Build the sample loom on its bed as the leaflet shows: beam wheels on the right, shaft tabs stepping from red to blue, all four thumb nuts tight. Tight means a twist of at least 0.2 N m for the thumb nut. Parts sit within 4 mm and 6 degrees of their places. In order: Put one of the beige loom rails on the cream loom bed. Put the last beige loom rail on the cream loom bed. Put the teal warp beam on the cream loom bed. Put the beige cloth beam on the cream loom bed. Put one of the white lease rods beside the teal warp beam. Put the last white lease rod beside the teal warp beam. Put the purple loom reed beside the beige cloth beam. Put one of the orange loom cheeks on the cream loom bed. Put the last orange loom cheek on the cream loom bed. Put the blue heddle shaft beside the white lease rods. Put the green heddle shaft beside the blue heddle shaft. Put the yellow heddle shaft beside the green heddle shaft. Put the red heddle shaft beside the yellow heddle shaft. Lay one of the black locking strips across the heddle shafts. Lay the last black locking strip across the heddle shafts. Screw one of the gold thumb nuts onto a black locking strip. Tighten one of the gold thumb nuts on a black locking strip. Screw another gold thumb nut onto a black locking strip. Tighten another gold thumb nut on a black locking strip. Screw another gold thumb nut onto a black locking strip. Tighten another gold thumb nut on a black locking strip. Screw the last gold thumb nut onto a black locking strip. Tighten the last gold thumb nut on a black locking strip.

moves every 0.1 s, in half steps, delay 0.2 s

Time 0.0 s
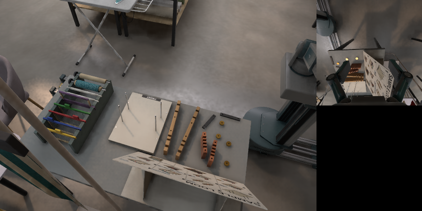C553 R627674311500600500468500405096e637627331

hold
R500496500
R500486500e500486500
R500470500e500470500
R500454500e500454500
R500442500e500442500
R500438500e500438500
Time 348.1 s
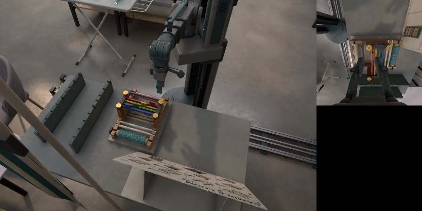C553 R504705432499600501471501404031e510655454

hold
hold
hold
hold
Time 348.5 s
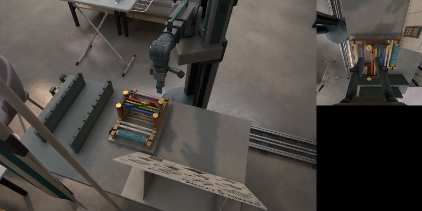C553 R504705432499600501471501404031e510655454

hold
hold
hold
hold
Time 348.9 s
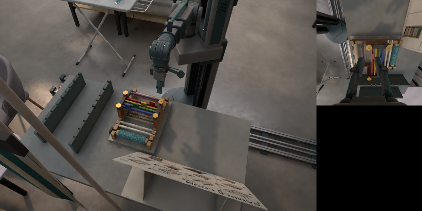C553 R504705432499600501471501404031e510655454

done
